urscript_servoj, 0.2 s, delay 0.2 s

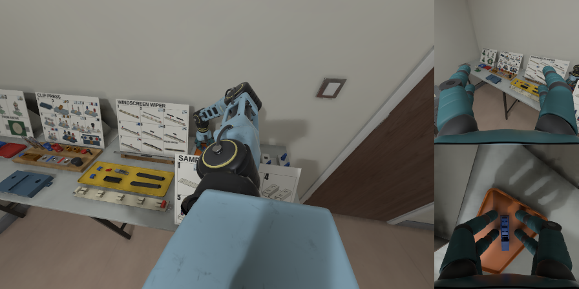R joints 68 97 -110 70 -71 52 -64, 247 -678 20, -1 -2 -100, -86 -50 1, 27, tips 19 -21 131, 19 21 131, -19 22 131, -19 -21 131. L joints 36 82 -9 134 -73 28 -96, 454 139 517, 62 -78 -7, -78 -62 -6, 112, tips 19 66 131, 19 -66 131, -19 -66 131, -19 66 131. Torso joints 756. Base. Head -80 44. Camera 66 -82 640, 13 -71 -70, -98 -18 0
servoj([1.1866, 1.6984, -1.9160, 1.2230, -1.2464, 0.9115, -1.1177]) # right
rq_move(194) # right
set_thumb([0.019, -0.021, 0.131]) # right
set_index([0.019, 0.021, 0.131]) # right
set_middle([-0.019, 0.022, 0.131]) # right
set_ring([-0.019, -0.021, 0.131]) # right
servoj([0.6203, 1.4319, -0.1611, 2.3413, -1.2818, 0.4823, -1.6671]) # left
rq_move(0) # left
set_thumb([0.019, 0.066, 0.131]) # left
set_index([0.019, -0.066, 0.131]) # left
set_middle([-0.019, -0.066, 0.131]) # left
set_ring([-0.019, 0.066, 0.131]) # left
set_torso([0.756])
set_base([0.000, 0.000, 0.0000])
set_head([-1.3941, 0.7687])

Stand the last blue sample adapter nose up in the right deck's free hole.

servoj([1.1906, 1.6537, -1.9284, 1.1343, -1.1527, 0.9677, -1.1988]) # right
set_index([0.019, 0.022, 0.131]) # right
servoj([0.6216, 1.4314, -0.1620, 2.3419, -1.2831, 0.4824, -1.6658]) # left
